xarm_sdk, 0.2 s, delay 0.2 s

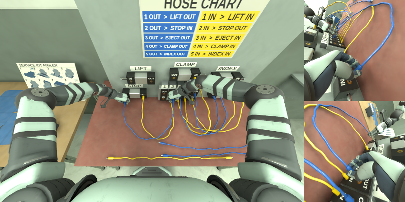R 574 -146 932, 23 -13 -96, 4 99 -12, 8, tips 13 28 105, 21 48 105, 5 49 105, -9 36 47. L 574 195 901, 23 1 -97, -3 100 0, 8, tips 10 -28 105, 19 -48 105, 6 -49 106, -9 -36 46. Base. Head 0 54. Camera 128 0 1548, 58 0 -81, 0 -100 0
right.set_servo_cartesian([573.6, -146.0, 931.5, -172.8, 13.6, 179.2])
right.set_gripper_position(86)
right.move_thumb(12.6, 28.0, 104.7)
right.move_index(21.2, 48.3, 105.0)
right.move_middle(5.5, 49.1, 105.3)
right.move_ring(-9.1, 36.0, 46.8)
left.set_servo_cartesian([574.1, 194.9, 901.0, 179.7, 13.1, -178.6])
left.set_gripper_position(88)
left.move_thumb(10.2, -27.7, 104.6)
left.move_index(19.3, -48.2, 105.4)
left.move_middle(6.4, -49.1, 105.9)
left.move_ring(-9.1, -36.0, 46.4)
base.move(0.0, 0.0, 0.0)
head.move(0.1, 54.3)

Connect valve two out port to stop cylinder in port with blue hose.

right.set_servo_cartesian([604.6, -144.1, 930.6, -172.8, 14.7, 177.8])
right.set_gripper_position(3)
right.move_thumb(16.4, 50.7, 95.3)
right.move_index(18.6, 37.9, 100.9)
right.move_middle(4.8, 39.6, 100.6)
right.move_ring(-9.1, 36.0, 46.7)
left.set_servo_cartesian([603.3, 196.7, 900.1, 179.7, 12.7, -177.0])
left.set_gripper_position(0)
left.move_thumb(12.4, -45.9, 98.5)
left.move_index(17.8, -39.2, 102.4)
left.move_middle(5.3, -40.3, 101.8)
left.move_ring(-9.1, -36.0, 46.3)
base.move(-0.2, -0.1, 0.0)
